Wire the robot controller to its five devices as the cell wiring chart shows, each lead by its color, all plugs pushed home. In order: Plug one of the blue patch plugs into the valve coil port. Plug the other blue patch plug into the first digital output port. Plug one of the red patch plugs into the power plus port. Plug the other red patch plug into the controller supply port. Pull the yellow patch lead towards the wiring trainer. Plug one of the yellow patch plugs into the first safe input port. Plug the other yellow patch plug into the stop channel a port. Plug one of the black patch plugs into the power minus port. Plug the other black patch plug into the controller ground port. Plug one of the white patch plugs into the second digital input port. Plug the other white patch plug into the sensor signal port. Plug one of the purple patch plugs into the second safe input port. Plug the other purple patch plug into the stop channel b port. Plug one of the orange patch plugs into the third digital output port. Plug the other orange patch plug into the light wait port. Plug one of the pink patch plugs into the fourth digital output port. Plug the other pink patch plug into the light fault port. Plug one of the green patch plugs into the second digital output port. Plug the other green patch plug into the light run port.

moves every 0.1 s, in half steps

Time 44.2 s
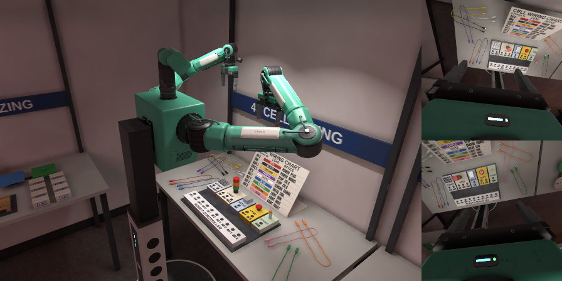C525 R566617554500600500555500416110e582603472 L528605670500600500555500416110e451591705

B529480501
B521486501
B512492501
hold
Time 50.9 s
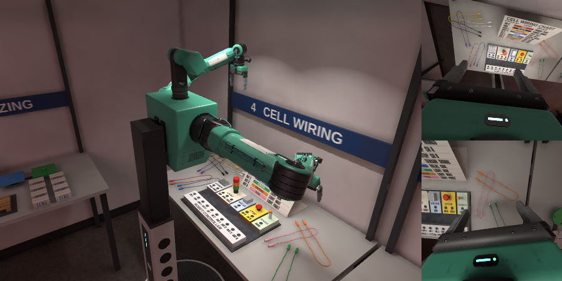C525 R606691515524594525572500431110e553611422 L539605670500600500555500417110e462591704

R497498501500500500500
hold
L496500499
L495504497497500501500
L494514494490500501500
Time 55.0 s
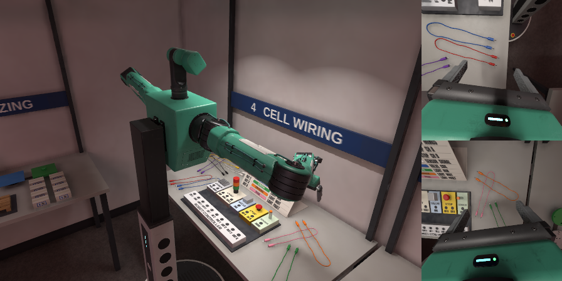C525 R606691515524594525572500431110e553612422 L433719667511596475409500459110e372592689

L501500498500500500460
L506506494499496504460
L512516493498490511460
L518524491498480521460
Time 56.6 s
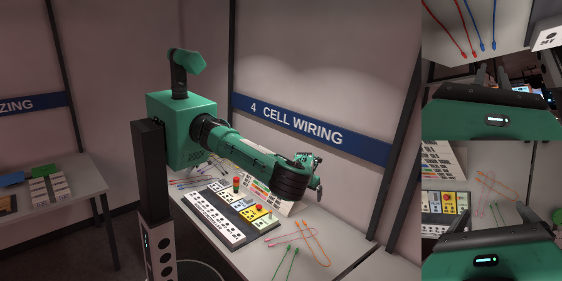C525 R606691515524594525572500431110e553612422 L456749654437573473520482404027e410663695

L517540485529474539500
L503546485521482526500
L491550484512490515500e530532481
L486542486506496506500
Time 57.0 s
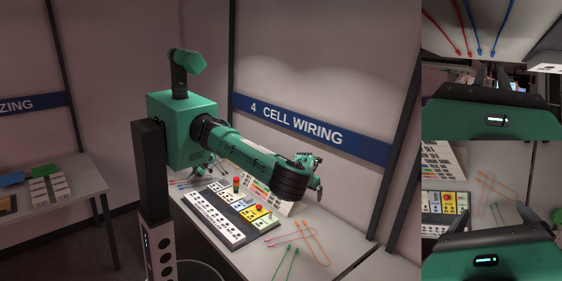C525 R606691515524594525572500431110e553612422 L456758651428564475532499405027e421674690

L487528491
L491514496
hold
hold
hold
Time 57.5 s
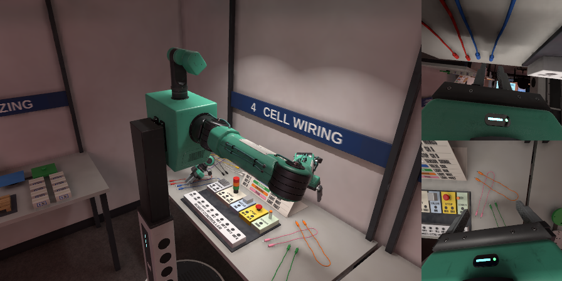C525 R606691515524594525572500431110e553612422 L455762649428564475533500406027e421675689

hold
hold
L496498499
hold
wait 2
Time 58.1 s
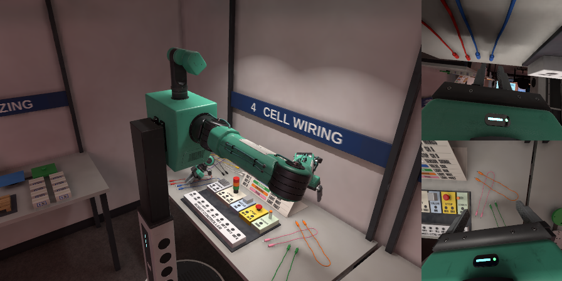C525 R606691515524594525572500431110e553612422 L455762649428564475533500406027e421675689

L480504494500498500500
L462512489
L456524487500496500500
L463530487500496500500
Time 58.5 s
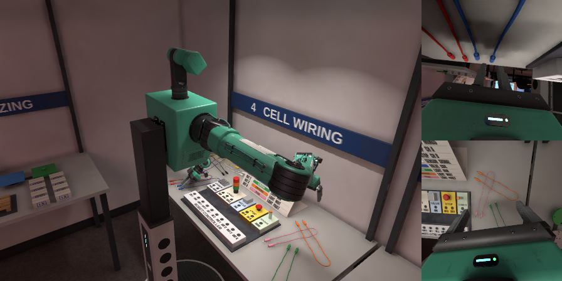C525 R606691515524594525572500431110e553612422 L448765647428564473535500406027e417675688

L475530490
L491526496
L497518501
L497510501501498498473
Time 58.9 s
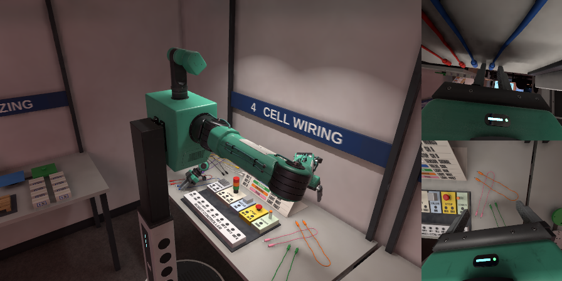C525 R606691515524594525572500431110e553612422 L446770646428564473535500406027e417677687

L497504501
L497500501500500500500
hold
L500500500
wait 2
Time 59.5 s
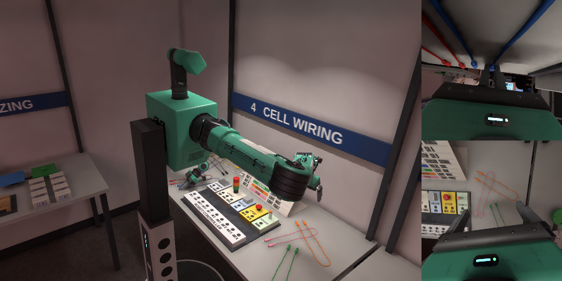C525 R606691515524594525572500431110e553612422 L446771646428564473536500407011e417677686

L502478497
L508456491
L521438473
L535430451501500498500
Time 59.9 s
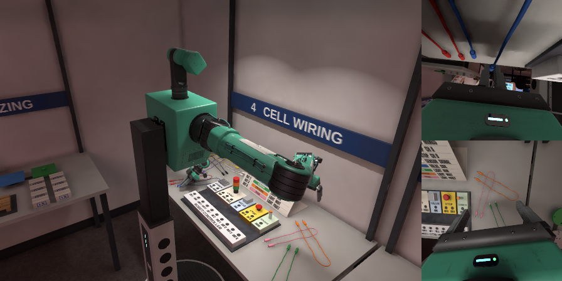C525 R606691515524594525572500431110e553612422 L448763644429564473536500407011e416675688

L554428435503500492500
L569430423506500484500e534510499
L575434413507500478500
L575440411508500474500
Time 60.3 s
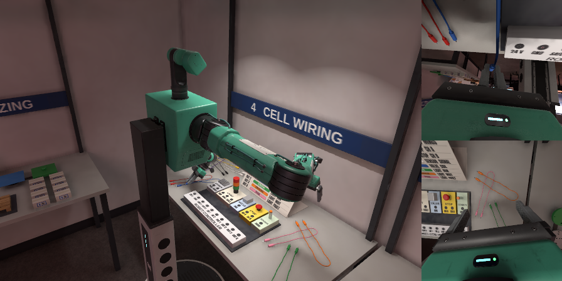C525 R606691515524594525572500431110e553612422 L462748627436573476535500406011e423677687

L577446407509500472500
L574454408510500471500
L577460407511500466500
L579466404512500465500
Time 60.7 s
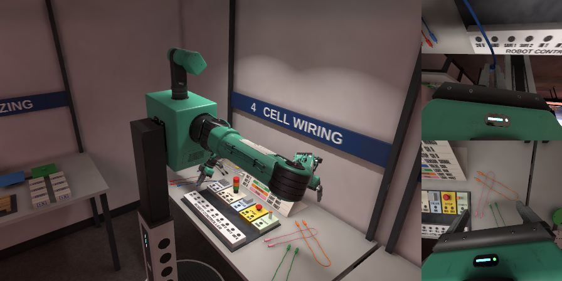C525 R606691515524594525572500431110e553612422 L477738609452586482535500406011e436686680

L578474403513500463500
L579478401514500458500
L582484401515502452500e589530429
L583488406519502447500e588522427
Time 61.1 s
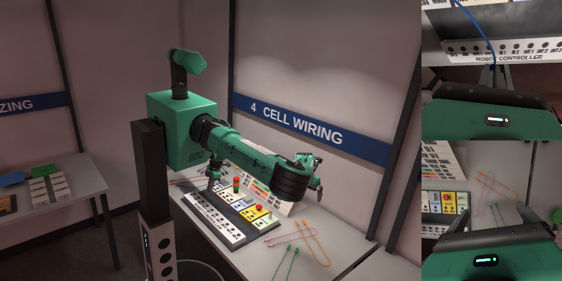C525 R606691515524594525572500431110e553612422 L497733585483598493534499406011e455694665

L590492413520500441500e587516424
L594494428523500438500e579508433
L596498468525502435500e561492464
L598504513526502433500e539480500
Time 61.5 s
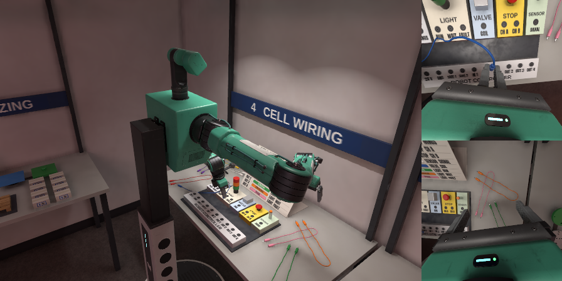C525 R606691515524594525572500431110e553612422 L515731570523597507534499406011e472696651

L588516559523502441500e513472538
L577528586518502452500e495472557
L560546586511502469500e484476556
L540560570506500487500e482484541
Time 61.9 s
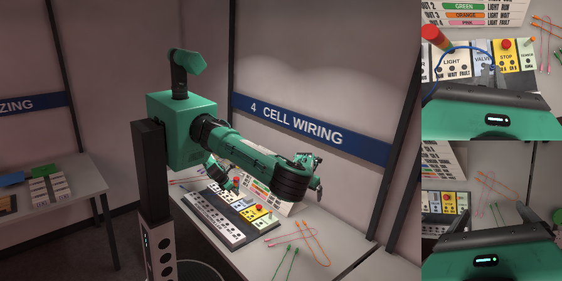C525 R606691515524594525572500431110e553612422 L536737584560577520532500405011e472690661

L518566541502500497500e484496516
L503568517e486508500
L495552504e491510492
L496534502
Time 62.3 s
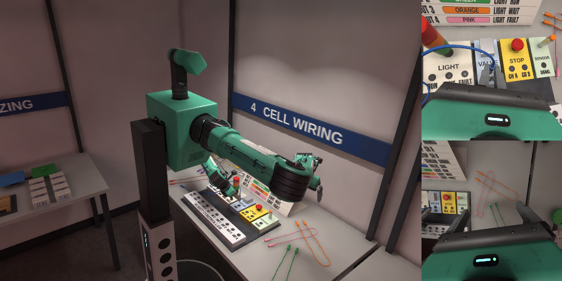C525 R606691515524594525572500431110e553612422 L538751589561576521533500405011e469691662

L498518503
hold
hold
hold
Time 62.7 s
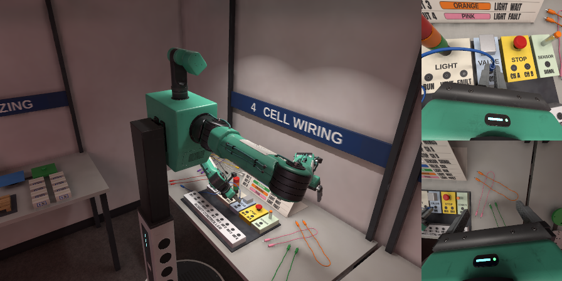C525 R606691515524594525572500431110e553612422 L538753589561576521532500405011e469691661

hold
L496504499
L496508499
L497510501
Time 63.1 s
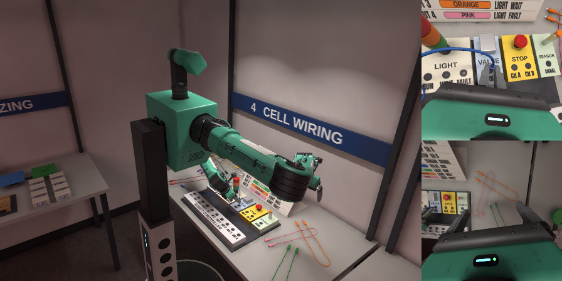C525 R606691515524594525572500431110e553612422 L538754589561576521532500405011e469692661

L497510501
L497510501
L497510501
hold
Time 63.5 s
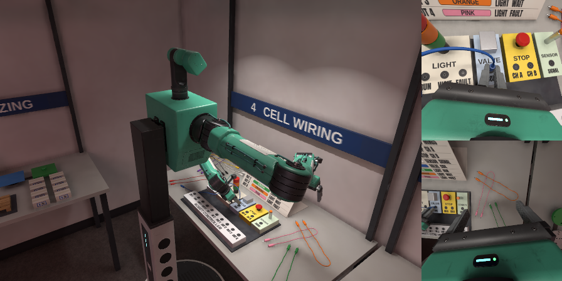C525 R606691515524594525572500431110e553612422 L538757589561576521533500405011e468692660

hold
hold
L497506501
L497512501
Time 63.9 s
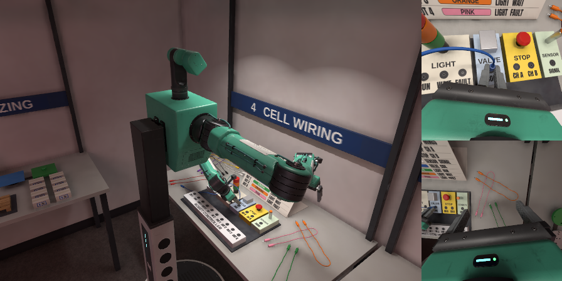C525 R606691515524594525572500431110e553612422 L538758589561576521532500405011e468693660

L497514501
L497514501
L497518501
L497520501e505500496
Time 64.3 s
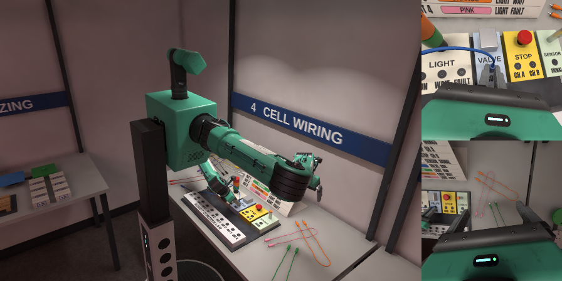C525 R606691515524594525572500431110e553612422 L538759589562576521533500405011e467693659

L497514501
L497512501499500502515
L497506501498500503509
L497500501
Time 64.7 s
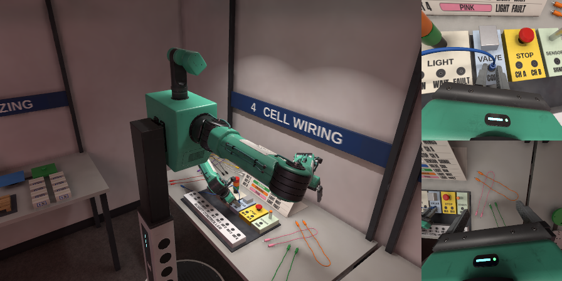C525 R606691515524594525572500431110e553612422 L538760589561576521533500406020e468693659

hold
hold
hold
hold
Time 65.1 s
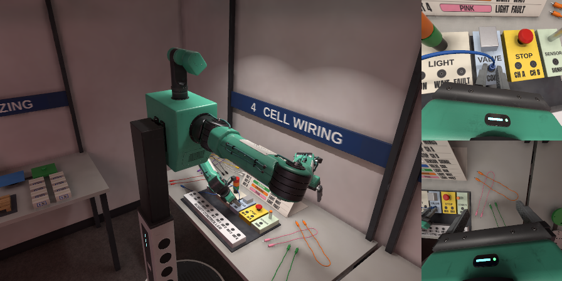C525 R606691515524594525572500431110e553612422 L538760589561577521533500405020e468693660

L497498501
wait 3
L486484495
L472464491501500498506
L456440487e494496513
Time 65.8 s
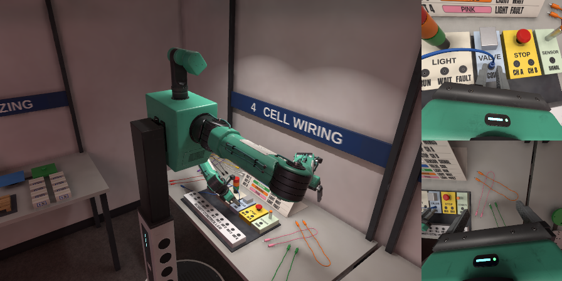C525 R606691515524594525572500431110e553612422 L535756588561576521533500405025e466693660

L443422488502500501500e493492517
L434412509508504510500e495484525
L426410532515508520500e500476536
L421416553524512536500e510470538
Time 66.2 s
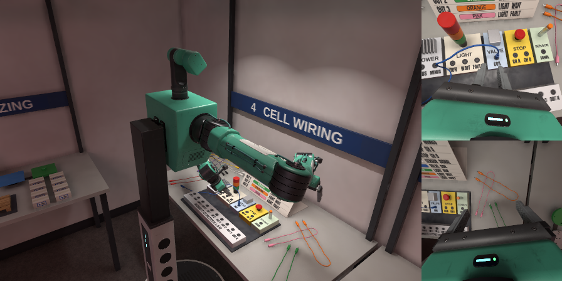C525 R606691515524594525572500431110e553612422 L524740589558578523530505405026e465689666

L417422562531516547500e518466534
L425438561530518549500e517468528
L431456555526518547500e521466526
L430470557524518550500e555432537
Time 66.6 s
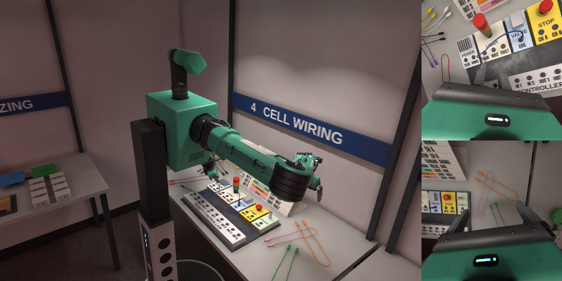C525 R606691515524594525572500431110e553612422 L506725603531588535509534406026e469682674

L424478562522520556500e578400545
L421488570521522562500e570392547
L419500573516524566500e551398542
L416514574512522568500e538408537
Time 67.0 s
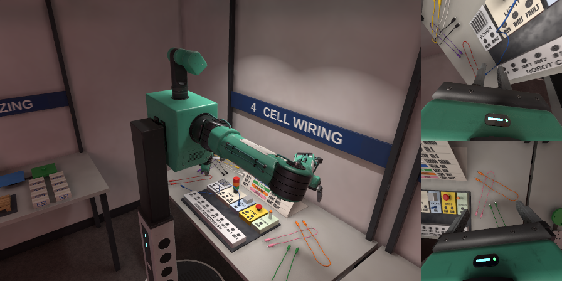C525 R606691515524594525572500431110e553612422 L490722617500589546475544414026e482661683

L415530573507520568500e509440530
L417550569502520569500e480476525
L419566566497518568500e470502519
L425580561495514562500
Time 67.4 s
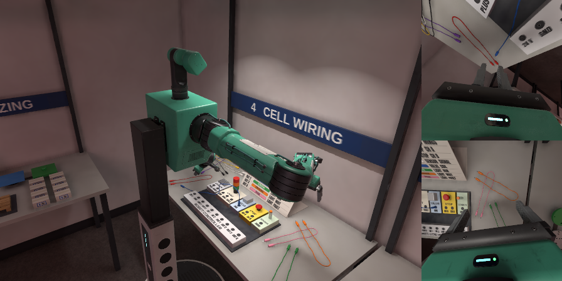C525 R606691515524594525572500431110e553612422 L472733633464578552443525422026e480654689

L435588553493512550500e463536501
L443590546492508540500
L452584540494506530500
L462570532496504517500
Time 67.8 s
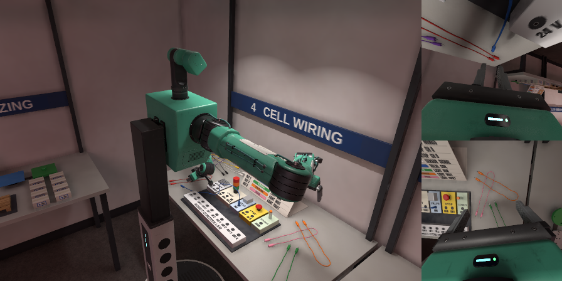C525 R606691515524594525572500431110e553612422 L461750642445566551434503425026e474662688

L471554521
L478540514
L484526509e478516500
L493512507
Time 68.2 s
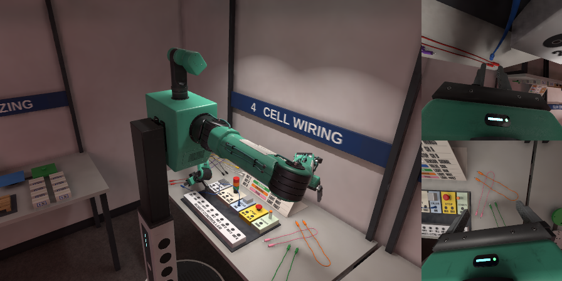C525 R606691515524594525572500431110e553612422 L456761647443564551433500426026e469666687

L494504501
hold
hold
L484504513
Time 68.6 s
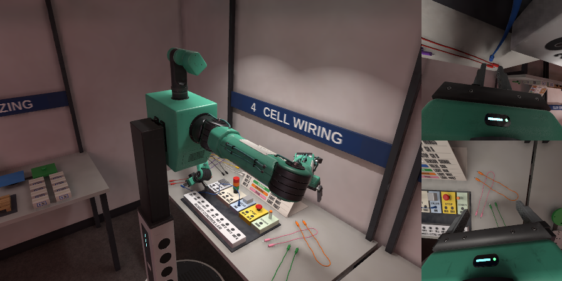C525 R606691515524594525572500431110e553612422 L455762647443564551433500426026e468667687

L470512526e462504513
L465524530e445512514
L469532525e445518506
L480530515501500498500e461520500
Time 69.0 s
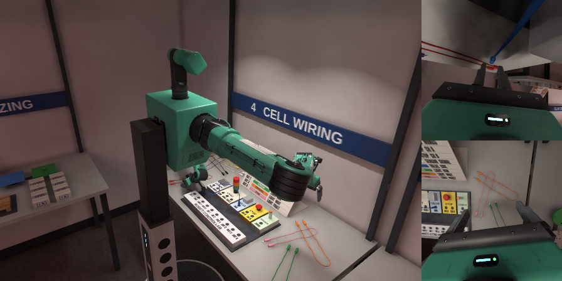C525 R606691515524594525572500431110e553612422 L449767653443564551433499426026e459669690

L490524508e476516496
L496518502
L497510501498500499474
hold
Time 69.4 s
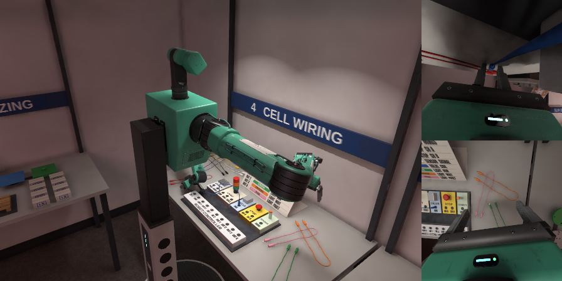C525 R606691515524594525572500431110e553612422 L448771654443564551433500426015e455672689

hold
L497500501
hold
hold
L498482499
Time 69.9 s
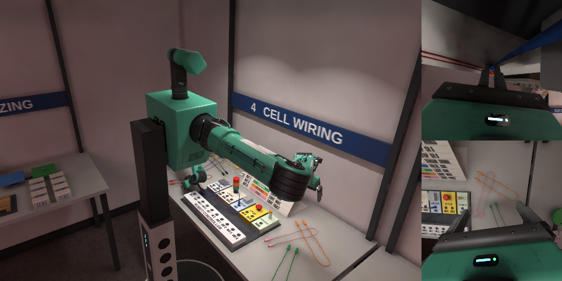C525 R606691515524594525572500431110e553612422 L448771654443565551433500426012e455672689

L502458497
L508436484
L520420467501500496500
L532414449498498484500
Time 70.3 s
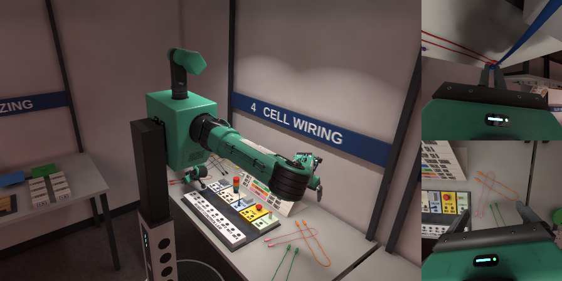C525 R606691515524594525572500431110e553612422 L451758650445566551433501426012e455667692

L546414435497496472500e520478509
L555422419494496462500e526490501
L559432409490494457500e529502489
L562444404486492452500e532512481
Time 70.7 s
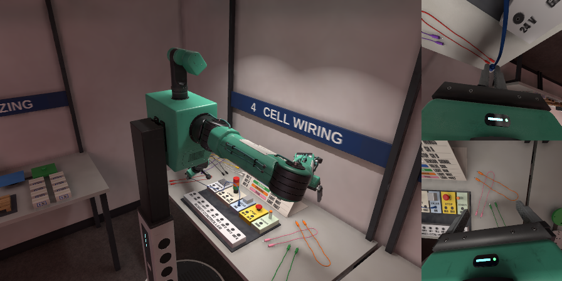C525 R606691515524594525572500431110e553612422 L462741633462581545438514423012e460665692

L564456401484492448500e535522473
L567466401483490447500e535530466
L570472400480490448500e533532462
L570480400475490447500e528534459
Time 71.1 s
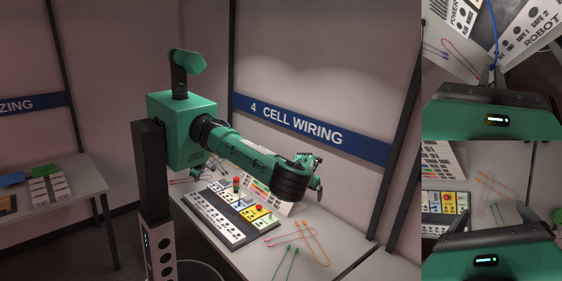C525 R606691515524594525572500431110e553612422 L477733611494595532451525416012e468671685

L569488397472488445500e523538455
L568496396469488445500e517540453
L569500394468488447500e512542450
L568504396466488450500e504540452
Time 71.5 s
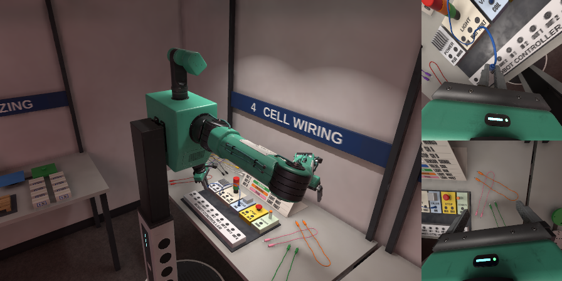C525 R606691515524594525572500431110e553612422 L493732588530595512469521407012e472680674

L567508398463490451500e500538454
L565518399462490453500e494540455
L561528406465492459500e491540453
L545548426477498473500e494534455
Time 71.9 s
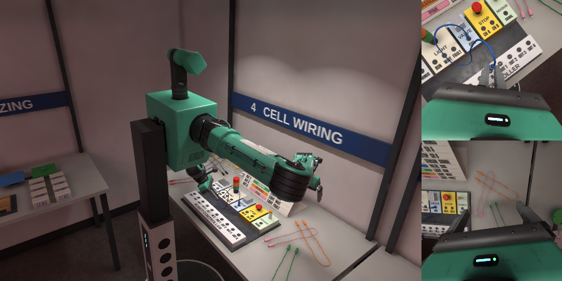C525 R606691515524594525572500431110e553612422 L507735567558581492482504402012e471689664

L529566447489500488500e497528457
L513568473e495518472
L504562491e493512486
L499546502e493508496
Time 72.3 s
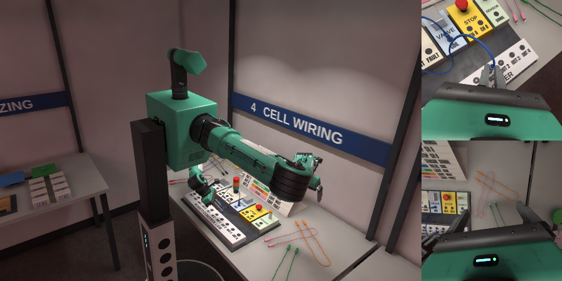C525 R606691515524594525572500431110e553612422 L512747559563577488482500402012e470693657

L496532502e495504497
L496518502
hold
L497502501
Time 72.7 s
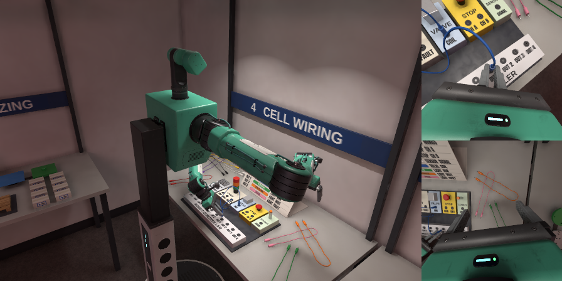C525 R606691515524594525572500431110e553612422 L512753559563577488482500402012e469694656

hold
hold
hold
L499502502
L499504502
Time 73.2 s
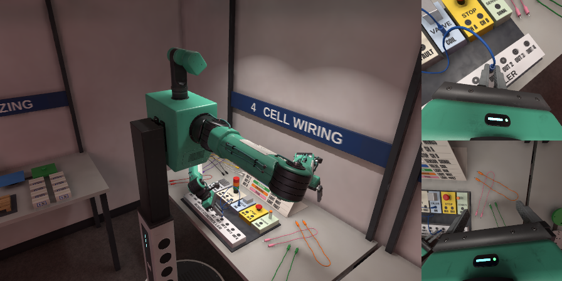C525 R606691515524594525572500431110e553612422 L512754559563577488482500402012e469694656

L497506501
L497508501
L497510501
L497508501
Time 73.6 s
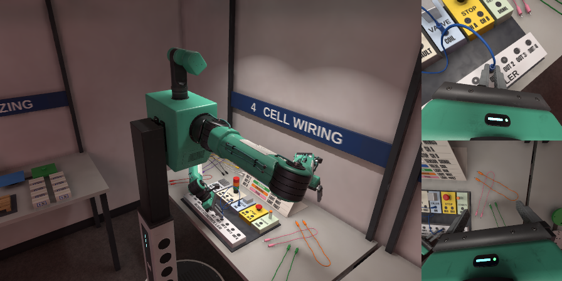C525 R606691515524594525572500431110e553612422 L512756559563577488482500402012e468695656

hold
hold
L497504501
L497508501
